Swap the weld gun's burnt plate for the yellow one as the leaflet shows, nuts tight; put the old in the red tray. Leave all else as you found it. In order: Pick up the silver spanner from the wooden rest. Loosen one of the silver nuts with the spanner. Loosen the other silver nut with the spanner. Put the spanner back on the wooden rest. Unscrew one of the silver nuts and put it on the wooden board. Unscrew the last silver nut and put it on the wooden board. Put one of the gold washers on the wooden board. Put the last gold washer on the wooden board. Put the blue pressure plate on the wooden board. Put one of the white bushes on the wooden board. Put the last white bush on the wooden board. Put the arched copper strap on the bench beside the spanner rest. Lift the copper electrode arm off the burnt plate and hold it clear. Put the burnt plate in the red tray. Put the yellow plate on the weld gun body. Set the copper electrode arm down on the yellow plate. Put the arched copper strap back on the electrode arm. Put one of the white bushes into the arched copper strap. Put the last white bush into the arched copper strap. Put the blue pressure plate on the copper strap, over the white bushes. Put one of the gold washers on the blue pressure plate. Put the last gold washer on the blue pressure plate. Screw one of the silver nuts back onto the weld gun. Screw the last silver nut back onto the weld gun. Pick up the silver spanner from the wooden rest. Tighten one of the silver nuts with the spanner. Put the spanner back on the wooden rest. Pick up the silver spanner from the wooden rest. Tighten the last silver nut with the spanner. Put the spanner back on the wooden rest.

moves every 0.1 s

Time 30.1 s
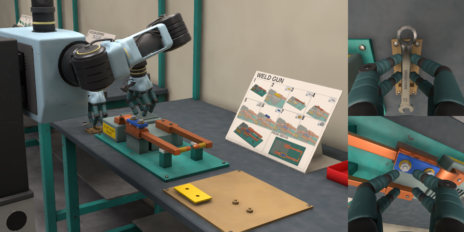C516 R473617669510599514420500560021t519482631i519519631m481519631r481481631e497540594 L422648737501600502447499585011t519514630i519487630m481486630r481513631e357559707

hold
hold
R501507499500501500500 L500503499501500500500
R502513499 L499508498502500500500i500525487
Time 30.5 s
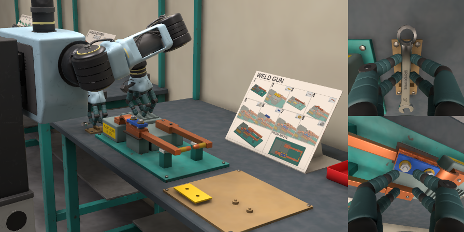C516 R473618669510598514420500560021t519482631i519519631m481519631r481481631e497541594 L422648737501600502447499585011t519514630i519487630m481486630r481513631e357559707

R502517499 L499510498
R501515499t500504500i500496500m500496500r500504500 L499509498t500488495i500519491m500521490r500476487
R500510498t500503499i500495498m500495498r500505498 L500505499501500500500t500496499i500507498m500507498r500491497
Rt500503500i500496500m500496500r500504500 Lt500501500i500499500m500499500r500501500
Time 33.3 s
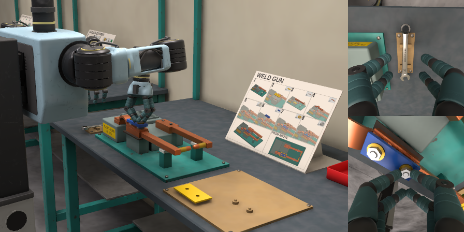C516 R470623662496599484597500476012t519486630i519514630m481506628r481494628e496557598 L422623737501600504447497585049t519533631i519468631m481468631r481533631e351556705

R510500499500422499500
R509500501500422499500
R508500503500421499500
R507500505500422500500
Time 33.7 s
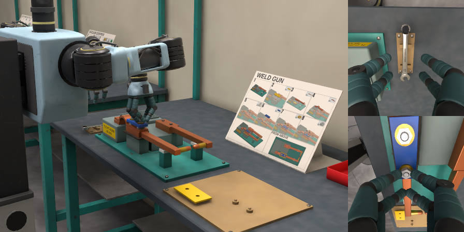C516 R474623663510599487580500560012t519486630i519515630m481506628r481494628e495556599 L421623737501600504447497585049t519533631i519468631m481468631r481533631e351556705

R505500506500422500500e503491497
R504500507500426499500e504492496
R502500505500446499500e503495497
hold
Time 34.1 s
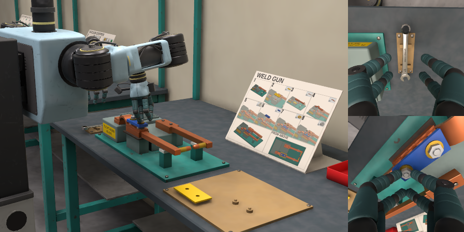C516 R475623665517599498510500599012t519487630i519515631m481506628r481494628e497553597 L421623737501600504447497585049t519533631i519468631m481468631r481533631e351556705

Rt499506499i501488496m500497499r500503499
R500500499500497500500
hold
Rt500505498i501490496m500499499r500501499
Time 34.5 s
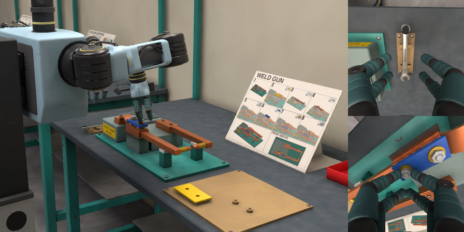C516 R475623666517598500500500600012t518486631i519515631m481507628r481493628e497553597 L421623737501600504447497585049t519533631i519468631m481468631r481533631e351556705

Rt500504499i501493498m500501501r500499501
R500500496500514500500t500502499i501496499m500501500r500499500
R499500493500537500500t500501500i500499500m500499500r500501500
R498500491500559500500t500498500i500502500m500501500r500499500
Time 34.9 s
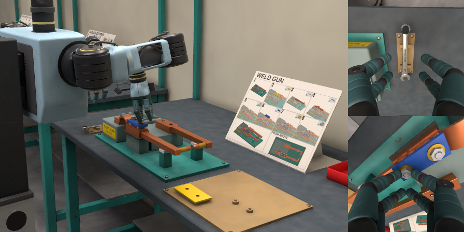C516 R475623665517599497514500599014t518486631i519516631m481508628r481492628e497554598 L421623737501600504447497585049t519533631i519468631m481468631r481533631e351556705

R496500490500572500500t500496500i500503500m500503500r500497500
R494500490500577500500
R492500491500578500500
R491500493500578500500
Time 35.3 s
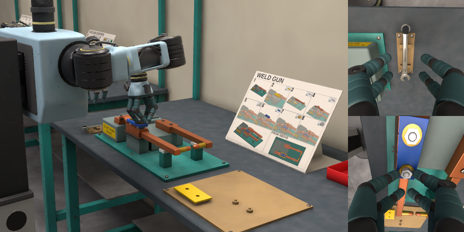C516 R473623662509599486583500555020t518482631i519518631m481510628r481490628e495555599 L422623737501600504447497585049t519533631i519468631m481468631r481533631e351556705

R490499496500578499500m500505501r500495501
R490499498500578500500m500506502r500494502
R490499500500578500500m500507502r500493502
R490500502500578500500
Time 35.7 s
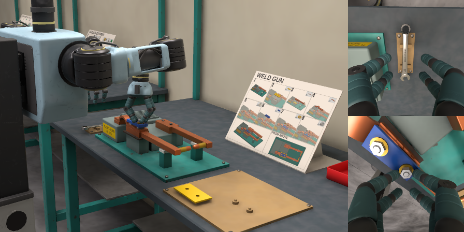C516 R470623662495599484595500470020t518482631i519518631m481515630r481485630e496557598 L421623737501600504447497585049t519533631i519468631m481468631r481533631e351556705

R492499504500578500500t500499500r500497501
R493499506500578500500m500502501r500498501
R495499508500578501500e508494491
R497499508500578501500e508492491 Le503496500
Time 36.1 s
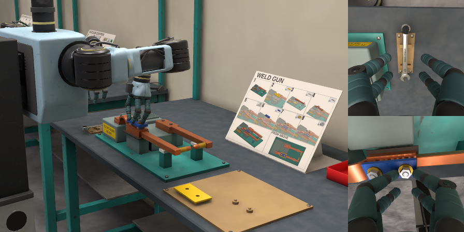C516 R467623664484599494536500407021t518481631i519519631m481518631r481482631e499557595 L422623737501600504447497585049t519533631i519468631m481468631r481533631e351556705

R500499509500578501500
R501499508500578501500
R503500508500578500500
R505500506500577500500
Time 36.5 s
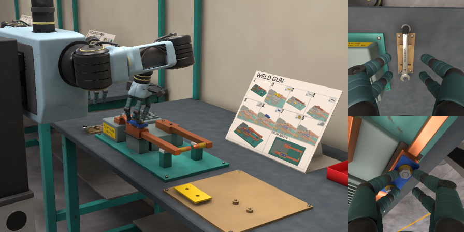C516 R467623668485599509450500414021t518481631i519519631m481519631r481482631e501553593 L422623736501600504447497585049t519533631i519468631m481468631r481533631e351555705

R507499505500577500500
R509499503501578500500 L499499499
R510499502501578500500
R510499499501578500500t500504500i500496500m500496500r500504500
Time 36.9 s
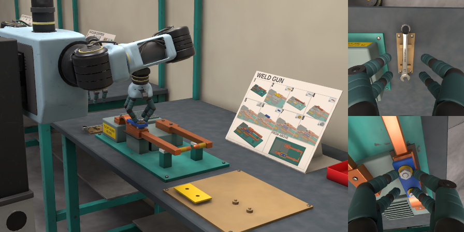C516 R470623670498599517401501485021t518481631i519519631m481519631r481481631e501548593 L421623737501600504447497585049t519533631i519468631m481468631r481533631e351555705

R510499497501578501500
R506499497501552501500t500502500i500499500m500499500r500501500
R500499499500504500500t500502499i500496498m500495498r500504498
R495499500500460500500t500504498i500491496m500491496r500509496
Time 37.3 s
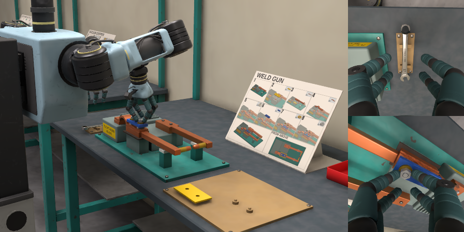C516 R473623670508598516410500544016t518483631i519516631m481515631r481484631e498545594 L421623737501600504447497585049t519533631i519468631m481468631r481533631e351555705

R492500500500434500500t500505498i500490496m500490496r500510496
R490500498500425500500t500506498i500490497m500492497r500509497
R490499496500423500500i500490496m500495498
R491499494500422500500t500508498i500489497m500495499r500505499
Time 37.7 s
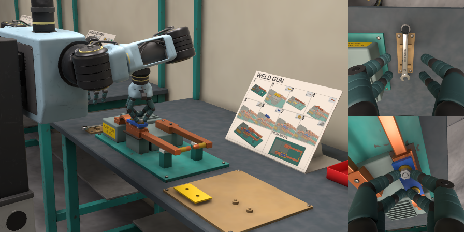C516 R470623670495599516405500468013t518484630i519514630m481507628r481493628e501550592 L421623737501600504447497585049t519533631i519468631m481468631r481533631e351555705

R492499492501422500500i500489496
R493499491501422500500
R495500489501422500500
R497500489500422500500t500506498i500490497m500497499r500503499
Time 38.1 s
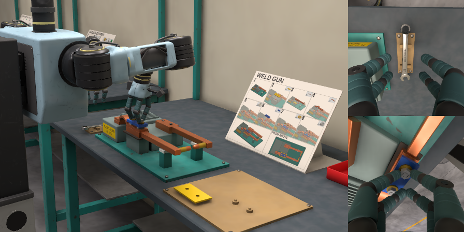C516 R467623667484599506465500406013t518485630i519514630m481506628r481494628e501555593 L421623737501600504447497585049t519533631i519468631m481468631r481533631e351555705

R499500488500422500500t500505498i500492497m500499499r500501499
R501500488500422500500t500504499i500493498m500501500r500499500
R503500489500422500500t500503499i500494498
R505500490500422500500
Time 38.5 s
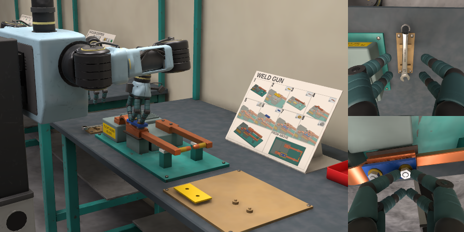C516 R468623664485599491551500414014t518485631i519514631m481508629r481492628e499557596 L421623737501600504447497585049t519533631i519468631m481468631r481533631e351555705

R507500492500422500500t500504499i500493498m500499500r500501500
R508500493500422500500t500505498i500492497m500498499
R509500495500421500500i500491497r500502499
R509500498500421500500
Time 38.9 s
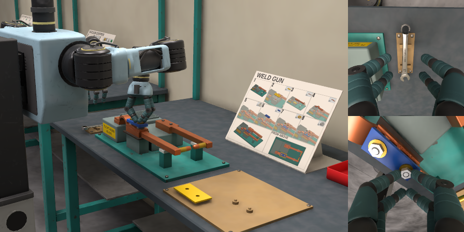C516 R471623662497599483599500486013t519485630i519515631m481507628r481493629e496557599 L421623737501600504447497585049t519533631i519468631m481468631r481533631e351555705

R510500500500422499500t500503499i500491497e496493503
R509499502500422499500t500504499m500498499e497492503
R508499504500422499500i500489496m500497499r500503499
R506500506500422499500t500505499i500488496
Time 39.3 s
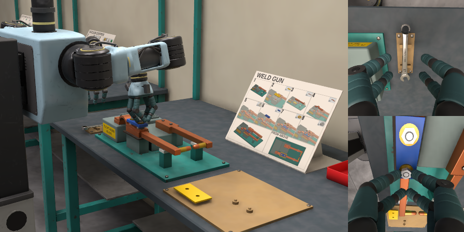C516 R474623663512599488573500568013t519485630i519515631m481507628r481493628e495555599 L421623737501600504447497585049t519533631i519468631m481468631r481533631e351555705

R504500507500421500500i500489496
R502500506500435500500i500490496m500498499r500502499
R501500503500458500500t500503499i500491497m500499500r500501500
Rt500502499i501493497m500501500r500499500
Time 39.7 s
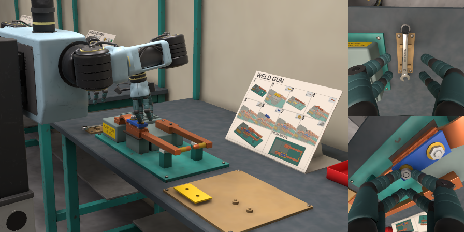C516 R475623666517599499506500600013t519486630i519515631m481507628r481493628e497554597 L421623737501600504447497585049t519533631i519468631m481468631r481533631e351555705

Rt500501500i501494498m500502501r500497501
Rt500501500i501495498m500503501r500497501
Ri501494498m500501500r500499500
R500500498500504499500i500495498
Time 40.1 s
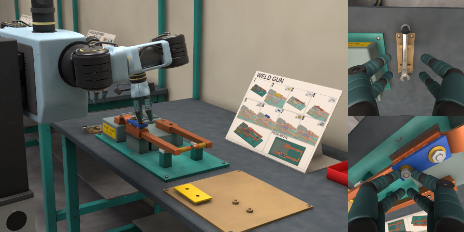C516 R475623666517599500500500600014t519485631i519515631m481509629r481491629e497554597 L421623737501600504447497585049t519533631i519468631m481468631r481533631e351555705

R499500495500525499500t500501500i500498500m500499500
R498500492500549500500t500499500i500501500m500501500r500499500
R496500490500567500500t500497500i500504500m500503500r500497500
R495499490500575500500
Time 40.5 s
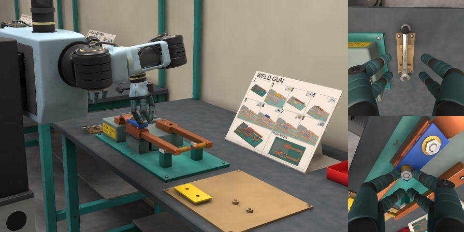C516 R475623664515599493542500591017t519484631i519517631m481509629r481490629e496555599 L421623737501600504447497585049t519533631i519468631m481468631r481533631e351555705

R493499491500577500500i500502500
R491499492500577500500i500499500m500504501r500496501
R490500494500578500500i500499500m500505501r500496501
R490500496500578499500m500505502r500495502
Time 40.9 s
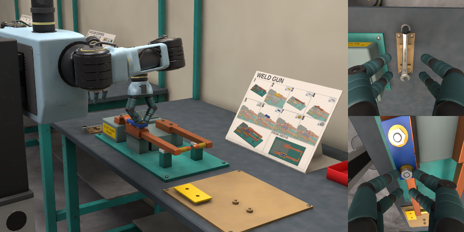C516 R472623662504599483597500525020t519482631i519518631m481513629r481487629e495557599 L421623737501600504447497585049t519533631i519468631m481468631r481533631e351555705

R490500499500578500500t500499500m500505501r500496501
R490499501500578500500i500501500m500503501r500497501e506501495
R491499504500578500500e508499493
R492499505500578500500e509498492
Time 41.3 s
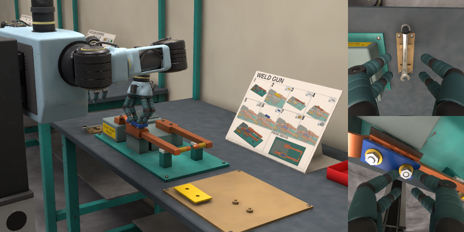C516 R468623662490599486580500440021t519481631i519519631m481518631r481483631e497557597 L421623737501600504447497585049t519533631i519468631m481468631r481533631e351555705

R494500507500577500500m500501500r500499500e509497491 Le502499500
R496499508500578501500
R498499509500578501500r500499500
R501499508500578501500
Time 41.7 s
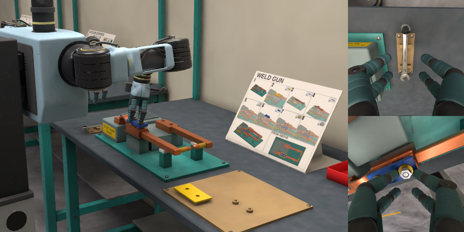C516 R467623666483599500503500400022t519481631i519519631m481518631r481482631e500556594 L421623737501600504447497585049t519533631i519468631m481468631r481533631e351554705

R503499508500578500500
R505499507500578500500
R506499506500578500500
R508499505501578501500
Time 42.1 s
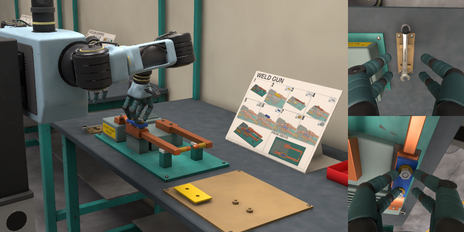C516 R468623669489599513424500435022t519481631i519519631m481518631r481482631e501552592 L421623737501600504447497585049t519533631i519468631m481468631r481533631e351554705

R509499502501577500500
R510499500501578500500t500504500i500496500m500496500r500504500
R510499497500578500500t500503499i500496499m500497499r500504499
R509499497500570500500t500504500i500496500m500497500r500503500e488486509
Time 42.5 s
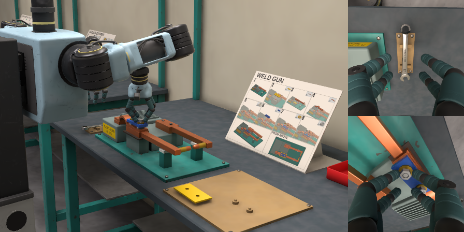C516 R472623670504598517402501518018t519483631i519517631m481516630r481484631e500547593 L421623737501600504447497585049t519533631i519468631m481468631r481533631e351554705

R503499498500528500500t500502499i500498499m500498499r500502499
R497499500501481500500t500504499i500493498m500494498r500506498
R492500500500444500500t500507497i500488495m500489496r500510496
R491500499500428500500i500489496
